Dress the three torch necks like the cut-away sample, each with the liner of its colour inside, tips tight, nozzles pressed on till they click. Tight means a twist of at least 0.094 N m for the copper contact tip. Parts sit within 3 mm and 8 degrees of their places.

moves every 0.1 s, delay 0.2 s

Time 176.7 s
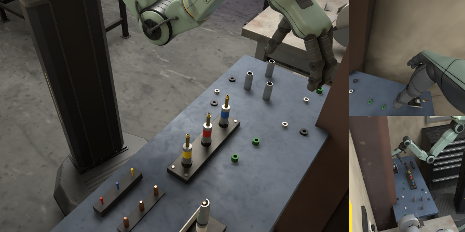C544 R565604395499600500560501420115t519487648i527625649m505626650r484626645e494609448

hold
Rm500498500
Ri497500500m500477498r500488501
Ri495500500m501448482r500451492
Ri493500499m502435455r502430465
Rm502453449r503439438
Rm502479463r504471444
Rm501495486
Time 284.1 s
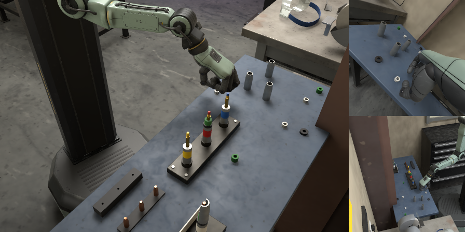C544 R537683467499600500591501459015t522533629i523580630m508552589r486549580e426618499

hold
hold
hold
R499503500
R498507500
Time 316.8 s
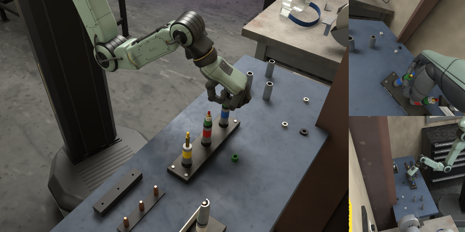C544 R539666428498600497593501464008t522536629i524573630m508553580r487550571e452654478

R501468501t500500499i500503500m500500504r500499504
R506459504t500499499i500504500m500500505r500499505
R515457508t500501499m500500505r500499505
R530471513501500500500m500500504
R543489518m500500503r500500503
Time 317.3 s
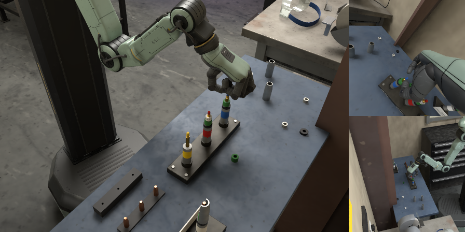C544 R540653428498600497593501463014t522533629i524578631m508553584r487549575e457651475

R548506521
R547515521m500500501r500500501
R544522520
R543526519
R542529518501500498500m500500501
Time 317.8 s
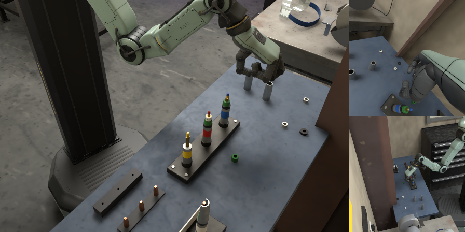C544 R561649438497600498593502463015t522532629i523580631m508553589r487549579e472644475

R541530517
R539530516
R538532517
R539532518
R539532518
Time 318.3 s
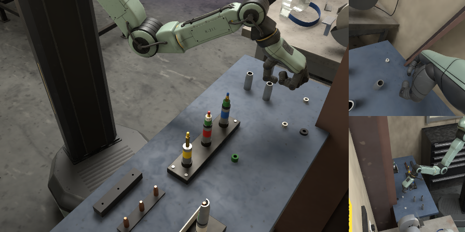C544 R584664448497600500593502464015t522532629i523580631m508553590r487549579e481640480

R538529516500500498500
R535527514
R528523511
R521519509
R513512505
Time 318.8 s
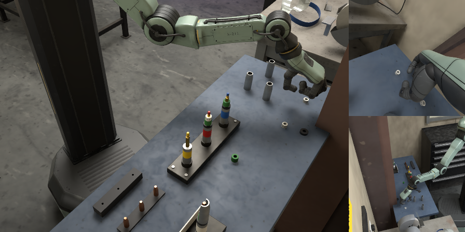C544 R605680457497600500593502464015t522532629i523580631m508553590r487549579e493631483

R506505502
hold
hold
R499501500
R499505500
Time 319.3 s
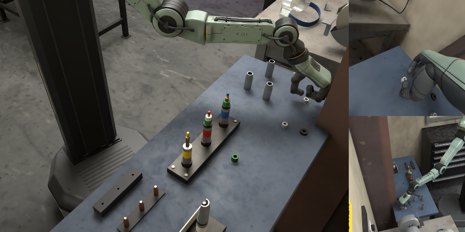C544 R612686460499600500593501464015t522532629i523580631m508553590r487549579e498625484

R499510499
R499513499
R498512499t500502500i500498500
R499508500t500505500i500495500
R499505500
